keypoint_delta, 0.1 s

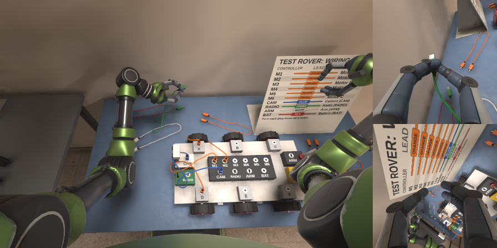R 489 480 441, -25 89 38, 42 45 -79, 24, tips 0 -22 145, 12 20 147, -12 20 146. L -31 630 544, 79 36 50, 24 56 -79, 0, tips 0 11 144, 12 3 142, -12 -15 147. Base. Head -1 60. Camera 1647, 0 87 50, 100 0 0

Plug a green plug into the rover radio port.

R500500500502502497498498504t500500500i500500500m500500500 L499430501503474515504467510t500480490i500509495m500525488 B500500500
